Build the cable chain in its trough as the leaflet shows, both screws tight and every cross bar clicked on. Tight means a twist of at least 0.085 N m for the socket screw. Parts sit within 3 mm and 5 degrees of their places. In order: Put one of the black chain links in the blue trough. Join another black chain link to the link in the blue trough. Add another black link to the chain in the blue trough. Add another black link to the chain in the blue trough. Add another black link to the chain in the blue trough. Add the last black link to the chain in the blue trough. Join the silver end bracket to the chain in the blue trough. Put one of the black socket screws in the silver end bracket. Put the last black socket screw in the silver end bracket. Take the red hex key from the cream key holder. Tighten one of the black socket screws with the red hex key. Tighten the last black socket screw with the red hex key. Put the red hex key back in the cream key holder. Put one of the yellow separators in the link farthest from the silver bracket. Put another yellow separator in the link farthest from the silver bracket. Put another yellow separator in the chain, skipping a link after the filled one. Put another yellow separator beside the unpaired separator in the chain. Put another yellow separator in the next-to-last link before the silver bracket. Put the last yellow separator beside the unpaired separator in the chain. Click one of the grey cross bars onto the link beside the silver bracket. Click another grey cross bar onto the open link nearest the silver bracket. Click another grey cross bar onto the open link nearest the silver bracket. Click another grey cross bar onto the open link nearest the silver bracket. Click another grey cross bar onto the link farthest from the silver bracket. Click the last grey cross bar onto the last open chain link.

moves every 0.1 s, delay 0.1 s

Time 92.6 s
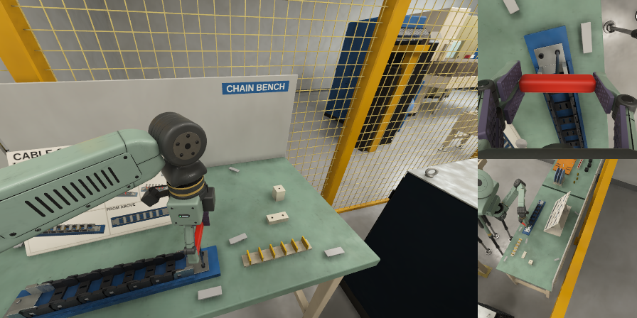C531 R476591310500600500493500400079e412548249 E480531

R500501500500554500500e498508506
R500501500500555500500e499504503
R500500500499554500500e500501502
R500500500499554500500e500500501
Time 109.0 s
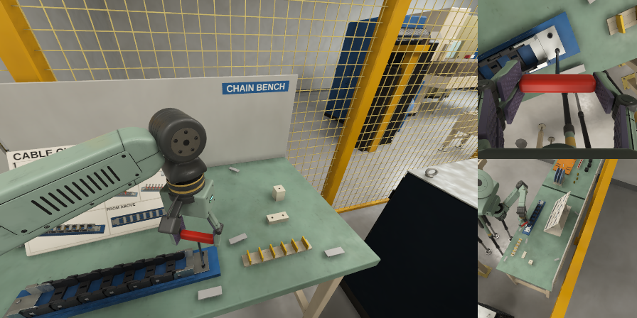C531 R477590309500600500600500491079e411551252 E480531

R501500501500444500500e505487491
R501500501501445500500e500500500
R500500501500444500500e498504503
R500500500500446500500e500499500
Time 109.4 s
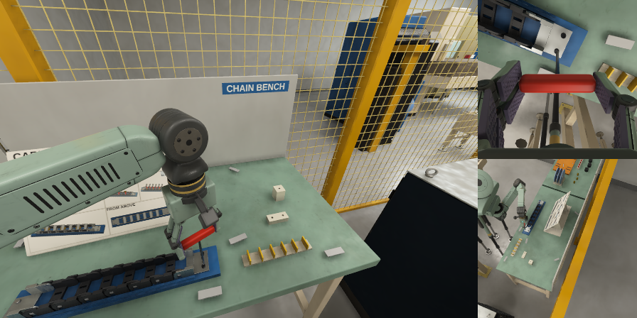C531 R477590310500600500566500575079e413545248 E480531

R501499500500445500500e501498500
R501500501500446500500e500501502
R500500501500445500500e500500501
R499500501500444500500e500499500
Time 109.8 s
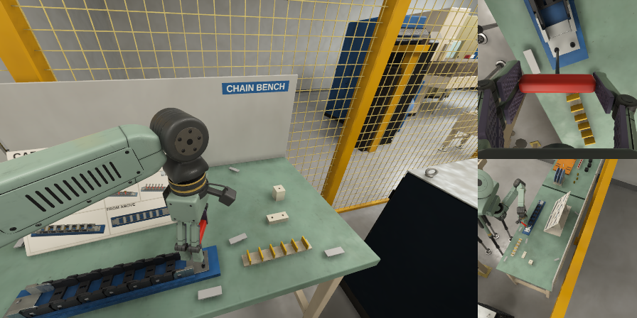C531 R477590310500600500500500600079e413545248 E480531

R499500501500445500500e500501501
R500500501500445500500e499503502
R500500500500445500500e500501501
R499499500500445500500e500500501
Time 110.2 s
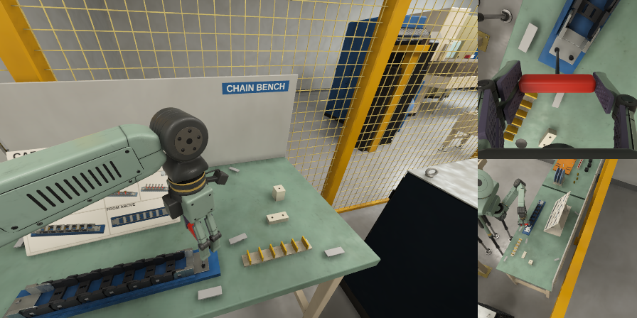C531 R477590310500600500425500567079e413545248 E480531

R499500500500445500500e499503502
R499500500500445500500e501499499
R499500500500445501500e501498499
R499499500500445501500e501498499
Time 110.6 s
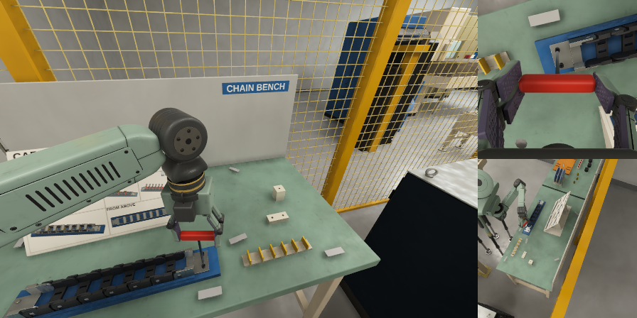C531 R476590310500600500401500490079e413545248 E480531

R499500500500445500500e500499498
R499500500500443500500e499501499
R500500499500445500500e500500498
R500500499500446500500e500500499
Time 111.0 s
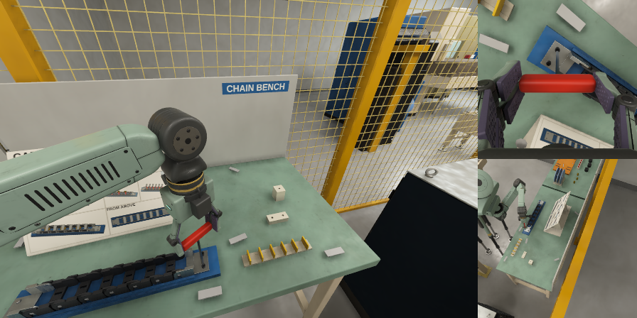C531 R476589310500600500449500414079e413544247 E480531

R500500499500447500500e501496496
R500502499500460500500e501498497
R500504499500474500500e499504501
R500505500500488500500e497506503
